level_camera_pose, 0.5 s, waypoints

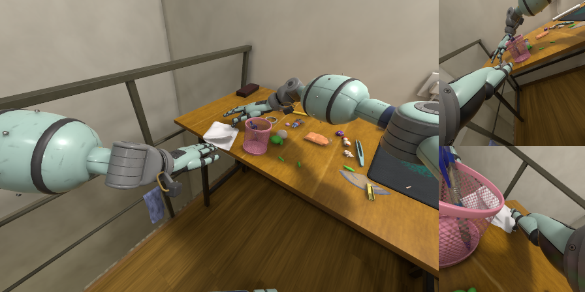R 113 383 583, -16 99 6, -92 -17 36, 11, tips 55 104 74, 21 107 124, 4 153 102, -18 145 97. L -58 368 315, 18 97 14, -42 21 -88, 30, tips 55 -104 74, 27 -144 97, 5 -153 102, -18 -145 97. Camera 1124, 0 63 78, 100 0 0
R528596396484599506408483536011t500500500i500500500m500500500r500500500 L486592329518597514458521412030t500500500i500500500m500500500r500500500

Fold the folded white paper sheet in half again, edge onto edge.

R528596396484599506408483536008t501500500i499493502 L490594331518597515460522411030i499500500
